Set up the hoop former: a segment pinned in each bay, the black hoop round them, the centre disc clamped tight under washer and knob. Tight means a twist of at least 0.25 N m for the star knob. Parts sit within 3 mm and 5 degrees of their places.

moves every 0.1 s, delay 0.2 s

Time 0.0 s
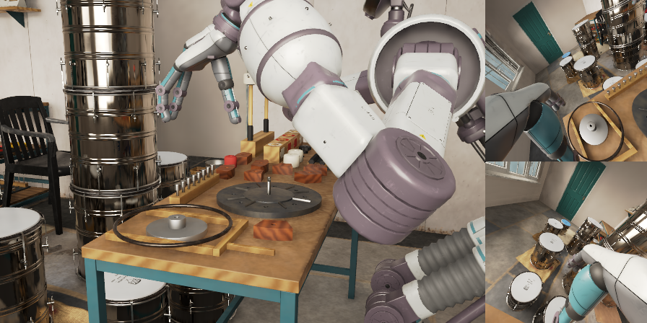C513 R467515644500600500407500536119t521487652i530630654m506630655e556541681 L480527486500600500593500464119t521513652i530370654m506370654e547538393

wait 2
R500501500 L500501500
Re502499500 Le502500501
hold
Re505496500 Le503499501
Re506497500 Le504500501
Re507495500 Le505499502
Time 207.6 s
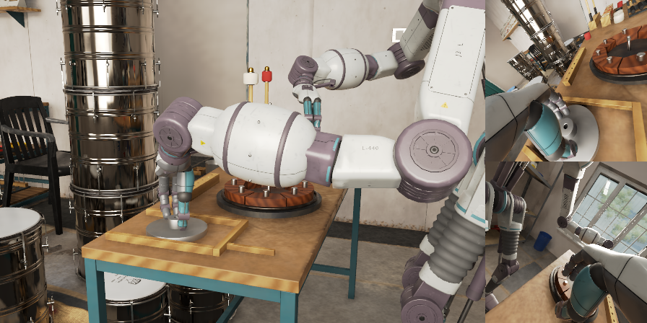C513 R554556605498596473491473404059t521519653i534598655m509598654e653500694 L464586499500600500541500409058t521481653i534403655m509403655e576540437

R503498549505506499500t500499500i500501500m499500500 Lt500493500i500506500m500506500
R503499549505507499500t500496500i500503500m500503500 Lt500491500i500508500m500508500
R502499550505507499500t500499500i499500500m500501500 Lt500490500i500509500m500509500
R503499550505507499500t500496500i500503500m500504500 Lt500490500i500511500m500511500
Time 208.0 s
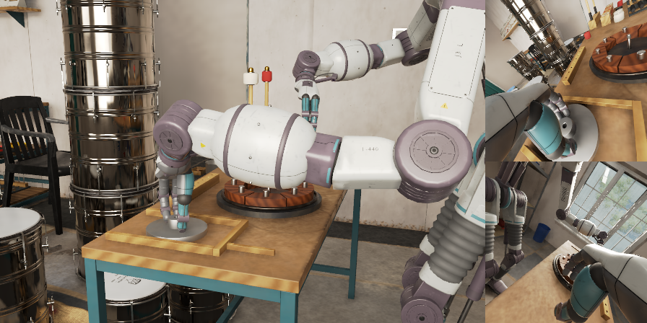C513 R556555626496598480483480404064t521516653i534601655m509600654e661488700 L464587499500600500541500409049t521477653i534407655m509407655e576541437

R502499551505508499500t500499500i500501500m500501500 Lt500490500i500511500m500511500
R503499550505508498500t500496500i500504500m500504500e512476506 Lt500498499i500501499m500501499
R503499550504507498500t500499500i500501500m500501500e510478505 Lt502482495i498506497m499506496
R502499550504507499500t500496500i500504500m500504500 Lt503468489i498513495m499513493
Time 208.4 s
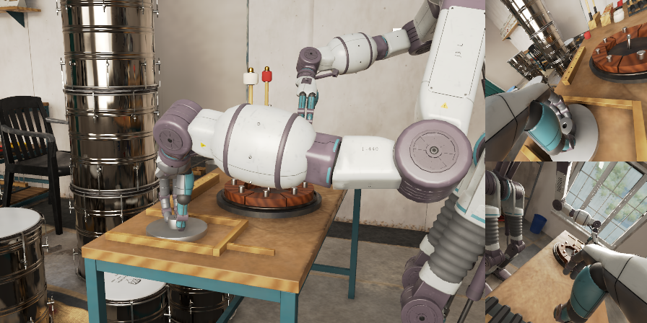C513 R557554648496599487472486405069t521513653i533603655m509603654e668479702 L464587499500600500541500409033t521470654i534417655m509416655e576541437

R503500550504508499500t500499500i500501500m500501500 Lt504463486i498517495m499517493
R503503550504508498500t500496500i500504500m500504500 Lt504465487
R503506550504507498500t500499500i500501500m500501500 Lt504464487i497519495m499518494
R503513548503507498500t500496500i500504500m500504500
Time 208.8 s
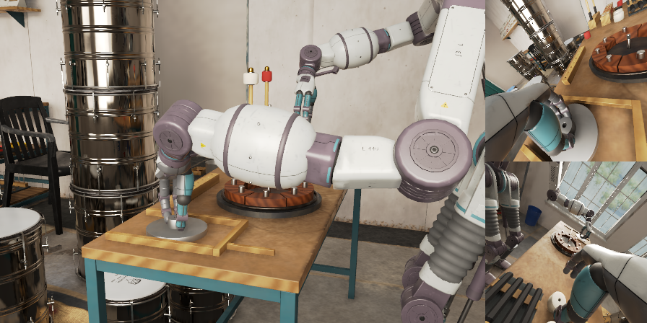C513 R558554668497600492462492408075t521510653i533606655m509606654e672471704 L464587499500600500541500409030t521467653i534416654m509416654e576540437

R503516548503508499500t500499500i500501500m500501500
R503517543503507499500t500496500i500504500m500504500
R502515537503506499500t500499500i500501500m500501500
R501512528503504499500t500495500i500504500m500504500
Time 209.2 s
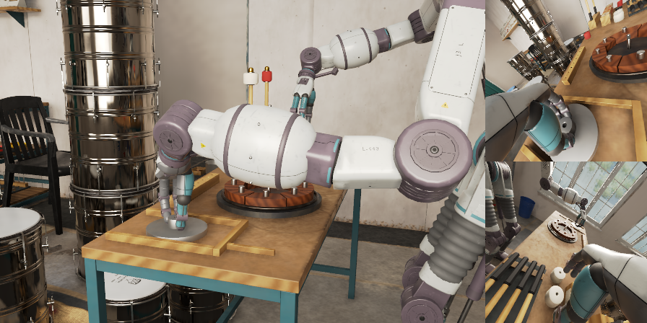C513 R560558689499600496452496413081t521508653i534609655m509609654e674470704 L464587499500600500541500409030t521467653i534417654m508417654e576540437

R501509520502503499500t501493500i500506500m500506500
R500505511t501490500i500510500m500510500e498498501
R500502505501501500500t500489500i500511500m500511500e499496501
R500500501t500489499i500509500m500511500
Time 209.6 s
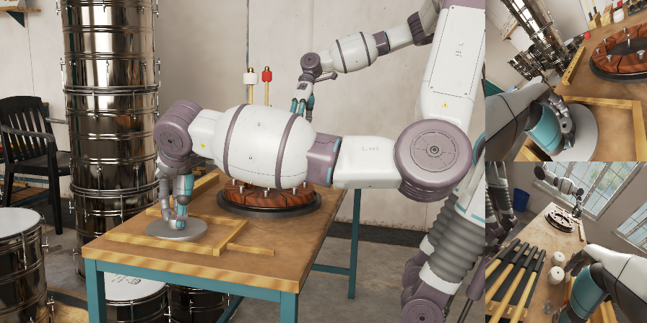C513 R560564702500600499446499416089t521503653i534613655m509613654e673472704 L464587499500600500541500409030t521467653i534417654m508417654e576540437

Rt500490498i500508499m500510500
Ri500506499m500507500
hold
hold
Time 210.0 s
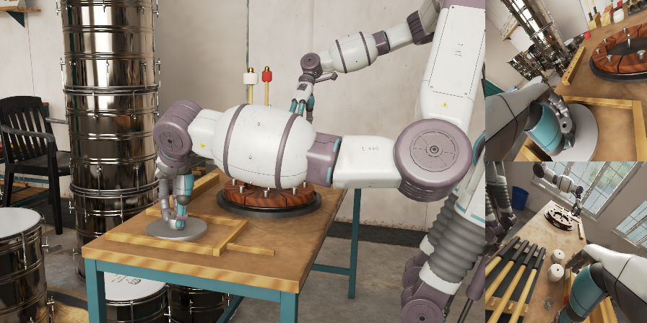C513 R561564703500600500445500416116t521490653i534626654m509627655e672471704 L464587499500600500541500409029t521467653i534417655m508417654e576540437

hold
hold
hold
hold
hold
hold
hold
hold
Lt503464487i497520494
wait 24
L501495500
L501490500
L500481500
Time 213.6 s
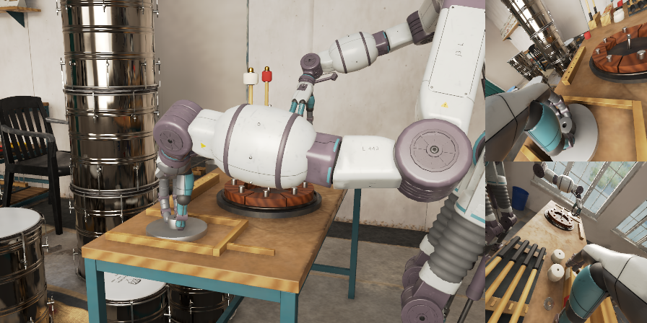C513 R561564703500600500445500416119t521486651i534630654m509630655e672471704 L464587499500600500541500409029t521467653i534417655m508417654e577540437

L501474501
L505468506
L510468511
L514472516e502502500
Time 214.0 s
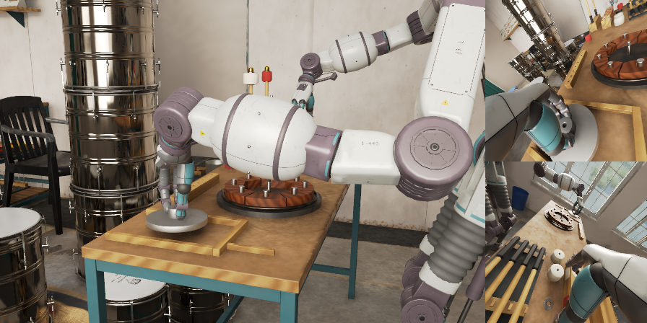C513 R560564703500600500445500416119t521486651i534630654m509630655e673471704 L465579499500600500541500409029t521467653i534417655m508417654e576539435

L518478519e505505503
L521483522i496521493m501517493
L521485523
L523489524
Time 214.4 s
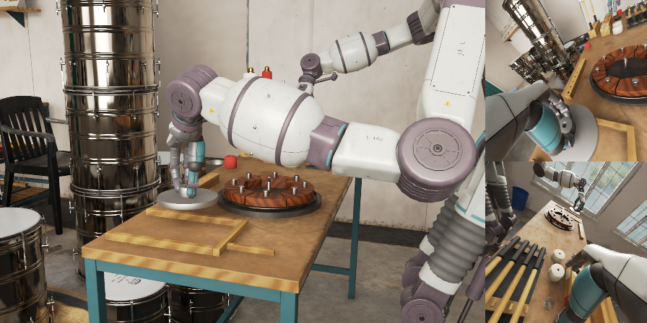C513 R560564703500600500445500416119t521486651i534630654m509630655e673471704 L471569506500600500541500409029t521467653i534417655m508417654e577540435

L524492524
L524492525
L524492524e510508509
L524493525
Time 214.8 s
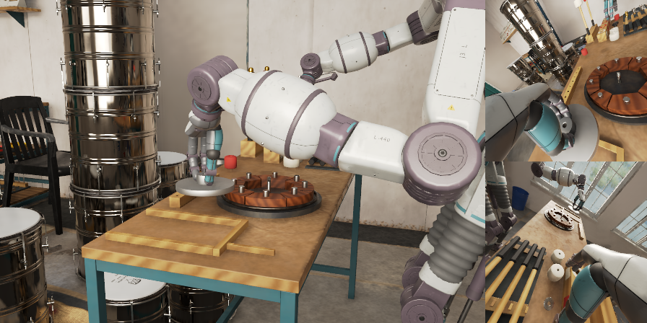C513 R560564703500600500445500416119t521486651i534630654m509630655e673471704 L480565516500600500541500409030t521467653i534417655m509417654e580542436

L524495525
L523496525
L524497525
L524497525e511508512
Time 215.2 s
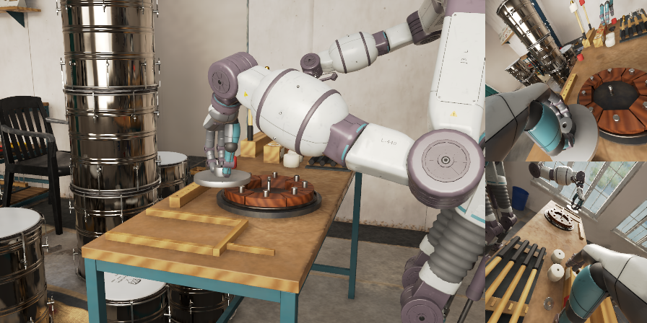C513 R560564703500600500445500416119t521486651i534630654m509630655e673471704 L490563526500600500541500409030t521467653i534417655m509417654e584545440

L524497525e511508513
L524498525e511508513
L524500525e511508512
L524500524e511508512
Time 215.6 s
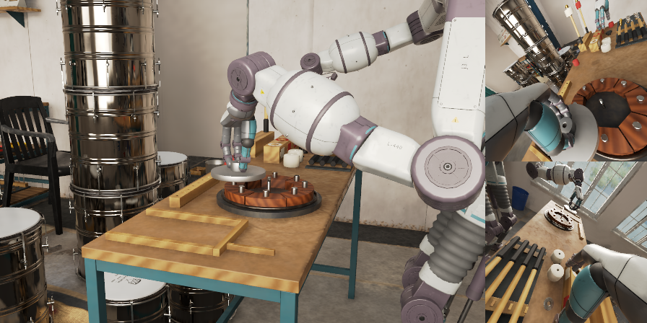C513 R560564703500600500445500416119t521486651i534630654m509630655e673471704 L500563537500600500541500409030t521467653i534417655m509417654e588548445

L524501524e511507512
L524502524e512507513
L524502525e512507514
L521502522e511506513
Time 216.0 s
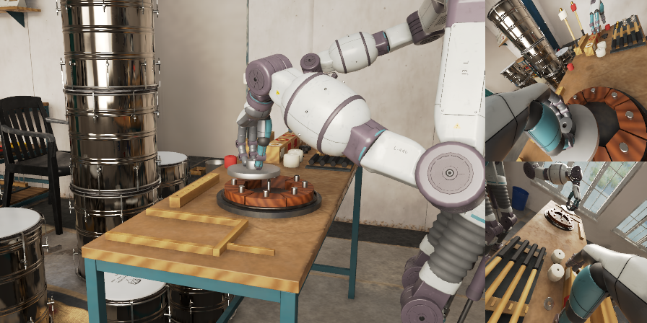C513 R560564703500600500445500416119t521486651i534630654m509630655e673471704 L510564547500600500541500409030t521467653i534417655m509417654e593551450

L518502519
L513502514
L510501509
L505499505
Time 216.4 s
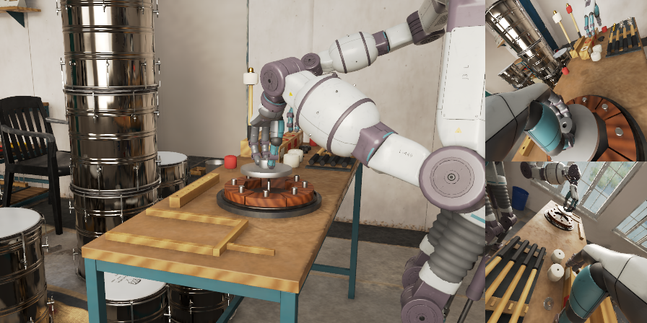C513 R560564703500600500445500416119t521486651i534630654m509630655e673471704 L518566555500600500541500409030t521467653i534417655m509417654e598553455

hold
hold
hold
hold
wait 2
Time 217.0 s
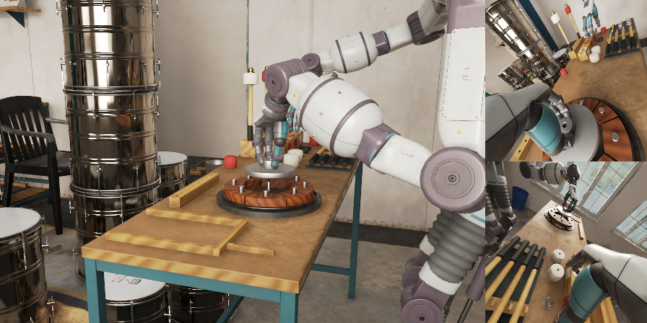C513 R560564703500600500445500416119t521486651i534630654m509630655e673471704 L520566557500600500541500409030t521467653i534417655m509417654e599554457

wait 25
L500499500
L500501500501500500500
L500502500
L499502500
L499502500501500501500
L500502500
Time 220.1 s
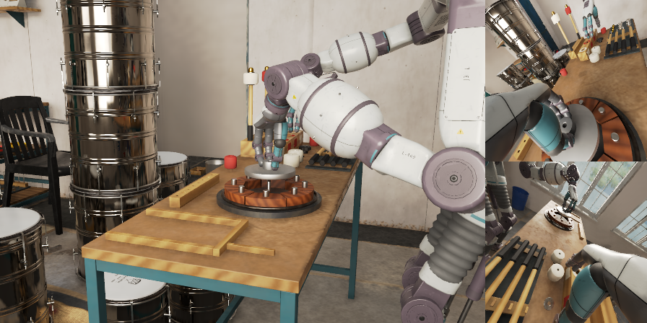C513 R560564703500600500445500416119t521486651i534630654m509630655e673471704 L520567557500600501541500409030t521467653i534417655m509417654e600554456

hold
hold
L500498500
hold
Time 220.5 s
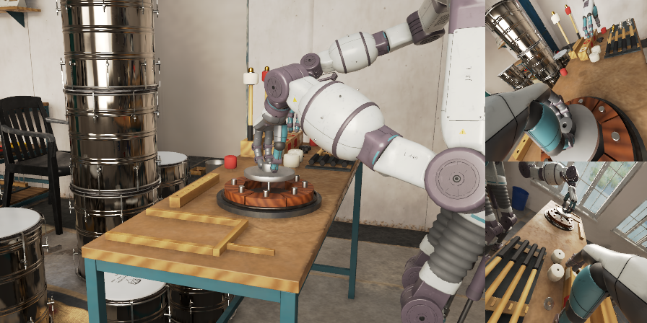C513 R560564703500600500445500416119t521486651i534630654m509630655e673471704 L520569557499600502541502409030t521467653i534417655m509417654e601554456

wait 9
L500500500
L500501500
L500502500
L500502500
L500502500
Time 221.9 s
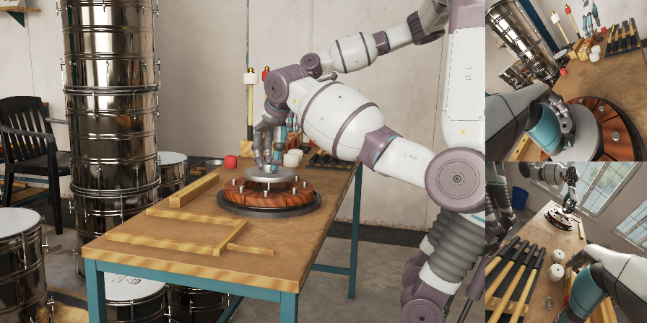C513 R560564703500600500445500416119t521486651i534630654m509630655e673471704 L520569557499600501541502409030t521467653i534417655m509417654e601554456

L500501500
L500500500
hold
Lt504465487
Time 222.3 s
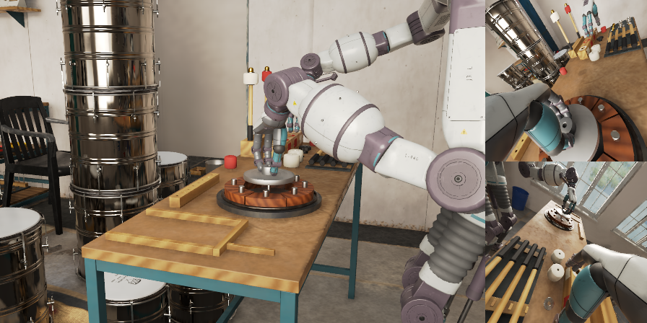C513 R560564703500600500445500416119t521486651i534630654m509630655e673471704 L519571557499600502541502409030t521467653i534417655m509417654e602554455

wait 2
L500499500
L500501500
L501503500
L501505500
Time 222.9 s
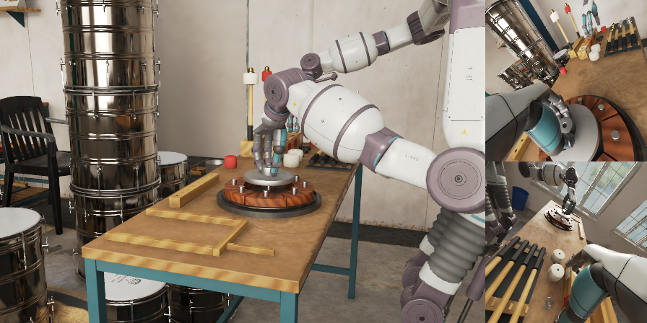C513 R560564703500600500445500416119t521486651i534630654m509630655e673471704 L519571557499600502541502409030t521467653i534417655m509417654e602554455

L500506500
L500507500
L500506500
L500505500
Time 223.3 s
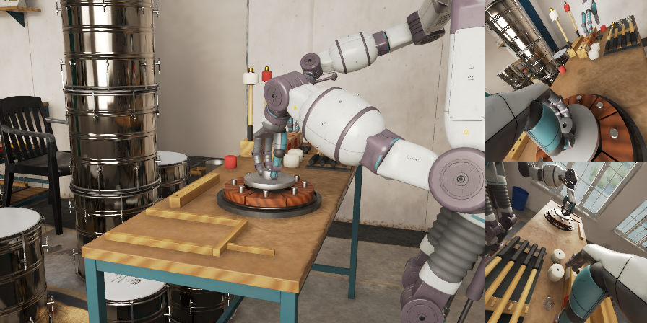C513 R560564703500600500445500416119t521486651i534630654m509630655e673471704 L519574557499600501541502409030t521467653i534417655m509417654e603554455

L500503500
L500502500
hold
hold
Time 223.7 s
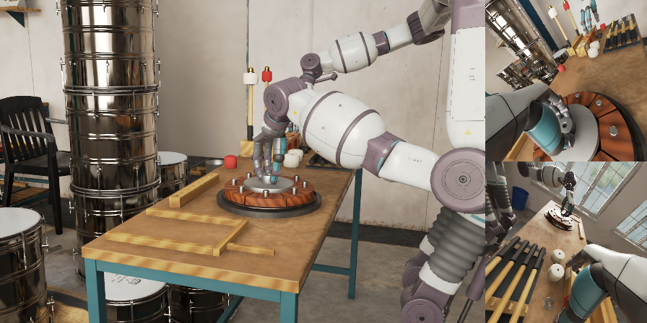C513 R560564703500600500445500416119t521486651i534630654m509630655e673471704 L519577557499600501541502409030t521467653i534417655m509417654e603554455

hold
L501500500
L501501500e503501502
L500504500e504501502
L500505500e503501501
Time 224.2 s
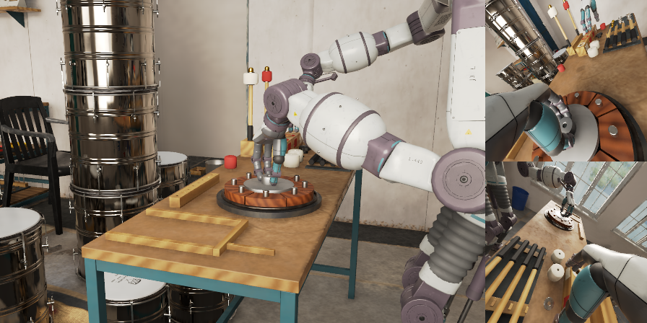C513 R560564703500600500445500416119t521486651i534630654m509630655e673471704 L519578557499600501541502409030t521467653i534417655m509417654e604554455

L500505500
L500505500
L500503500
L501502500
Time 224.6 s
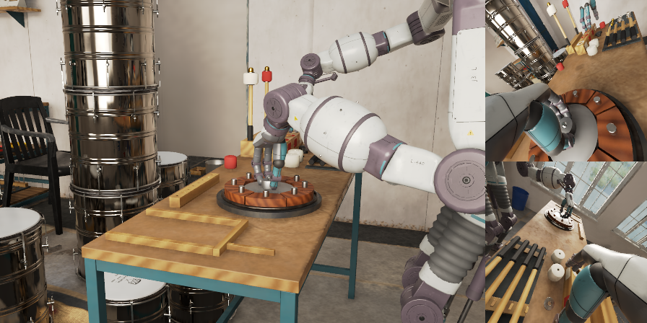C513 R561564703500600500445500416119t521486651i534630654m509630655e673471704 L519581557499600501541501409030t521467653i534417655m509417654e605554455

L501501500
L500499500
hold
hold
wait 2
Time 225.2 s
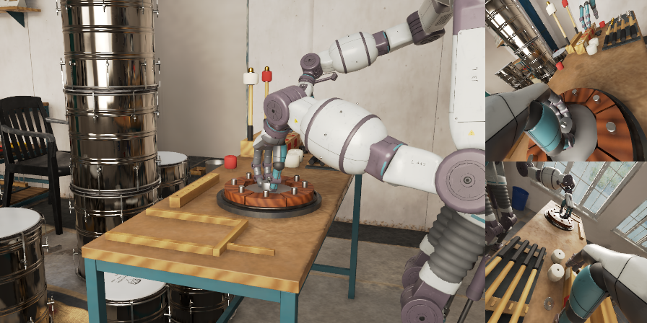C513 R560564703500600500445500416119t521486651i534630654m509630655e673471704 L519582557499600501541502409030t521467653i534417654m509417654e606554455

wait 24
Lt504465488i497522492
hold
hold
hold
hold
hold
hold
hold
hold
hold
hold
hold
hold
hold
hold
hold
hold
hold
hold
hold
Ri499500500m500498500
Ri496500500m498477498
Ri492500499m498446482
Ri491500499m499432453
Ri492500499m501450448
Rm501478462
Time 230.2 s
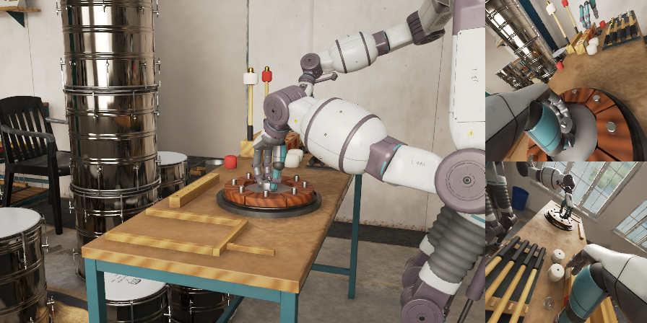C513 R560564703500600500445500416110t521486652i530630654m507604651e673471704 L519582557499600501541501409030t521467653i534417654m509417654e605554455

Rm501495485
Rm500498492
Rm500500494
Rt500504501i499500500 L500501500t503473492i497517495m500513495
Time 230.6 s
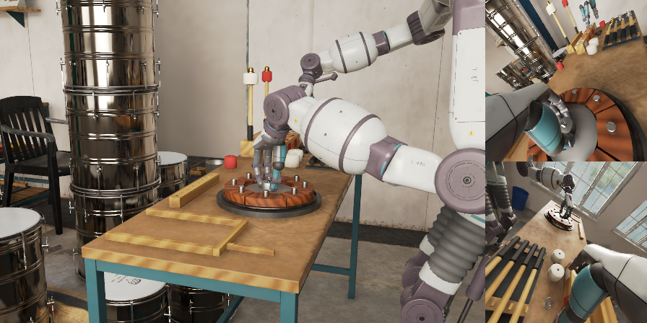C513 R560564703500600500445500416084t521486651i522626654m508554599e673471704 L519582557499600501541501409030t521467653i534417654m509417654e605554455

R500501500500501500500t500502501i500502499 Lt501491498i499506499m500504499
R500502500t500505502i500498501 Lt500501500i500499500m500499500
R500503500500502500500i500499500
R499504501500502500500t500504501i500498500
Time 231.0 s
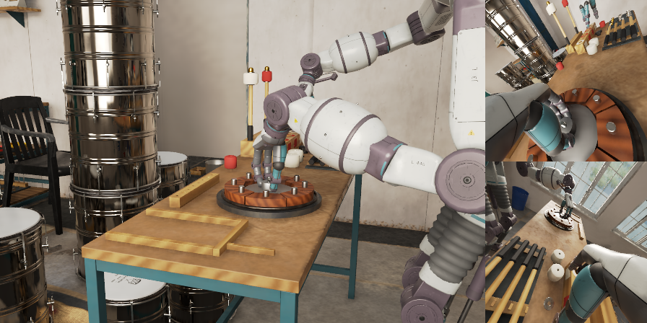C513 R560564703500600500445500417081t522488652i521625654m508554593e673471704 L519582557499600501541501409030t521468653i534417655m509417654e605554455

R499505501500503500500t500505500i500495500
R499506501500503500500t500505500i500494500 Lt500501500i500498500m500498500
R499505501500503500500t500507500i500495500 Lt500506500i500494500m500494500
R499505500500503500500t500504500i500495500 L500500500t500510500i499489500m500489500
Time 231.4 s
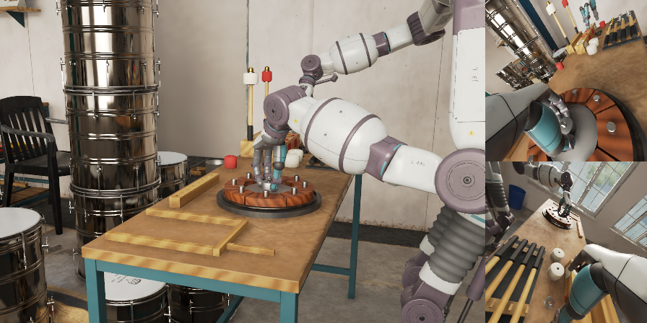C513 R560566703500600500442500418074t522493654i522621655m508554593e673471704 L519582557499600501541502409034t521469653i534415655m509415655e605554455

R500505500500504500500t500506500i500495500 L500495500t500514500i499489500m500488500
R500506501500504501500t500508500i500494500 L500488500t500513500i499494500m500494500
R499505501501503501500t500510500i500493500 L500478499t500504500i500499500
R499506501501503500500t500509499i500491498 L499470498t500498500m500501500
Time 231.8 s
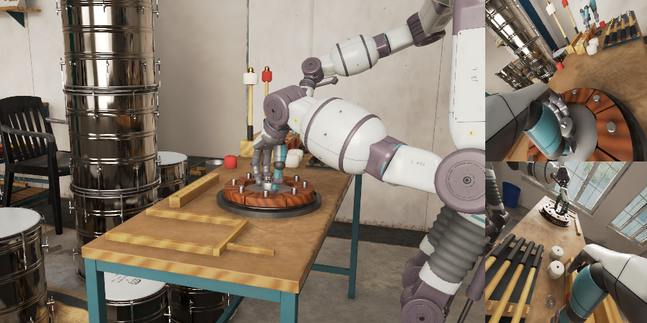C513 R560568703501600500438500421064t522500654i522614655m508554593e673472704 L519581557499600501541501409053t521478653i534405655m509405655e605554455

R499506500500503500500t500509495i500490492 L494465493e485498500
R499506501500503500500t501510488i501489487 L489464487e481497498
R499505501500503500500t502510483i502492486 L482470479e479495492
R500505500500503500500t502507486i502496492 L478479474
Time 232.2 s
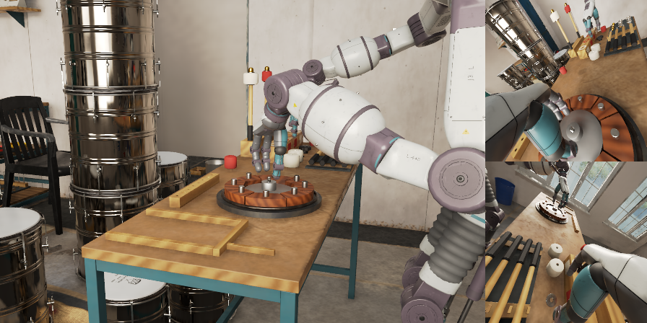C513 R560571704500600500435500424046t522512652i522602652m508554593e673472703 L519570556499600502541502409057t521481653i534404655m509403655e601553455

R500503500t501504491i501497493 L474485470500499499500
R500501500500501500500t500505495i499500501 L473488468
R500501501500501500500t500508497i500496502m500500498 L472491468
Rt500501499i501498498m501500500 L471492468499498500500e487491486
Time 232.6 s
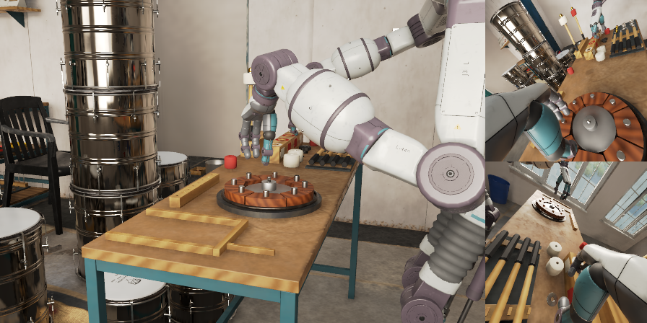C513 R560573704500600500432500427031t524523635i524594638m508554593e673473703 L510560546499600502541502409057t521481653i534404655m509403655e593551450

Rt500502502i501494496m500500499 L472493468e489492488
Rt501508498i502488492m500500497 L472495467499498500500e489491487
R500500499t500498500i500502499m500500501 L472497466e488491485
Rt500497500i499504501 L471497466500498500500
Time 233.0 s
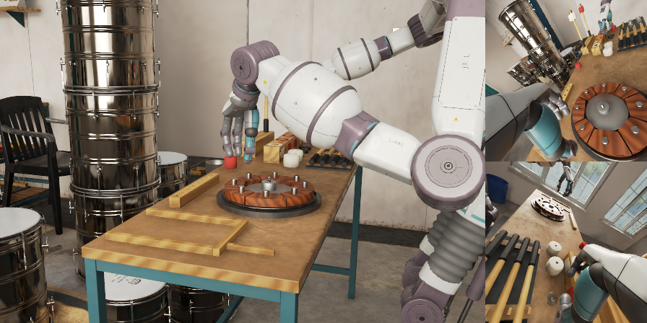C513 R560573704500600500431500427024t524527633i525590636m509554592e674473703 L498556533500600501543501410057t521481653i534404655m509403655e587547443

Rt500493501i499507502 L470497467500498500500
L471497468499498500500
Ri500501500 L472498467499498500500
L473499467499498500500e490492491
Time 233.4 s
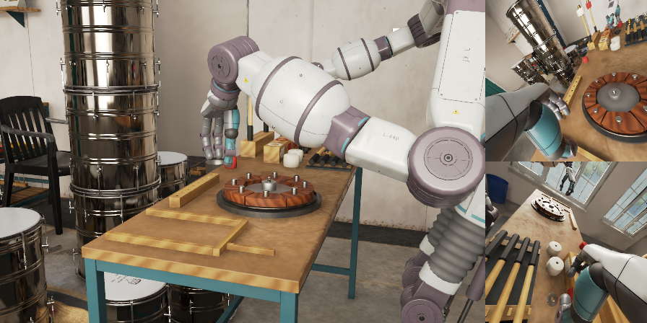C513 R560573704500600500431500427025t524527633i525590635m509554593e674473703 L487555519500600501545501411056t521481653i534404655m509403655e582543437

L475499471
L478499476499498500500
L483499481
L488499486
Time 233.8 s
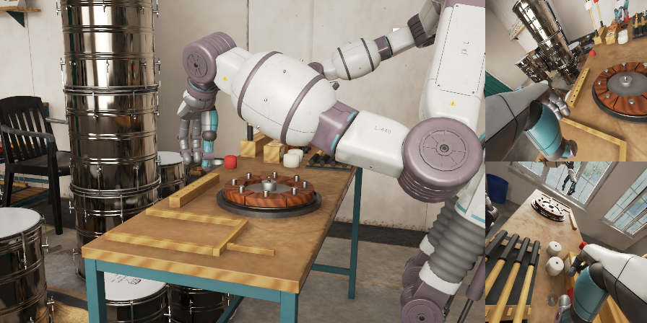C513 R560573704500600500431500427027t524525633i525591635m509554593e674473703 L475554506500600501547500412056t521481653i534404655m509403655e577539433

L494500493
L498500498500500501500
hold
hold
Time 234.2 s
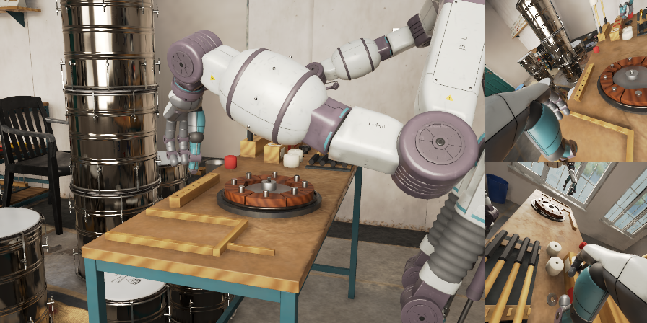C513 R560573704500600500431500427027t524525633i525591635m509554593e674473703 L470554500500600500548500412056t521481653i534404655m509403655e575537431

R500500500500498500500
R500500500500495500500t500501500i500499500
R500501500501491501500
R501501500501488501500
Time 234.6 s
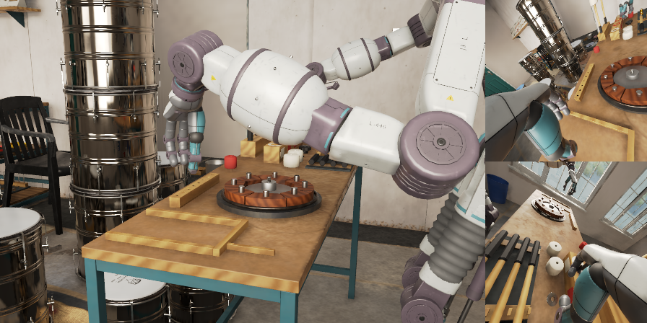C513 R560573704500600500432500427027t524525633i525591635m509554593e673473703 L470554500500600500548500412056t521481653i534404655m509403655e575537431

R501502500501485501500
R501503499501484501500
R501504499501483501500t500501500
R500503499500483501500t499500500
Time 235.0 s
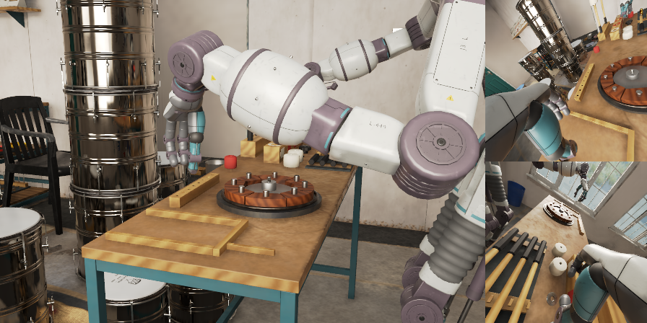C513 R560573704498600501445500417026t524526633i525590635m509554593e671476703 L470554500500600500548500412056t521481653i534404655m509403655e575537431

R500504499500483501500t500501500i500499500
R500505500501483501500
R500506500501483501500
R500505500501483502500
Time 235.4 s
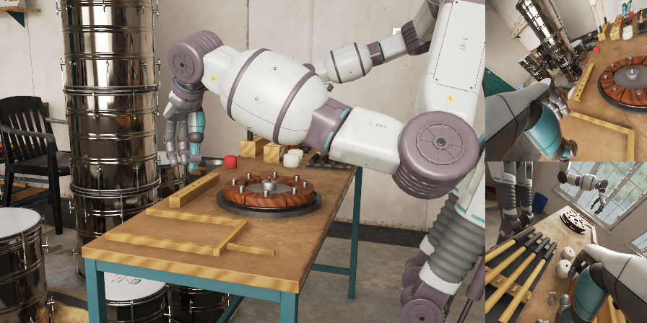C513 R560575704496600501467499406025t524527633i525590635m509554593e666481702 L470554500500600500548500412056t521481653i534404655m509403655e575537431

R500506499501483502500
R500506500501483502500e485506499
R499508500500483502500
R498509501500483502500
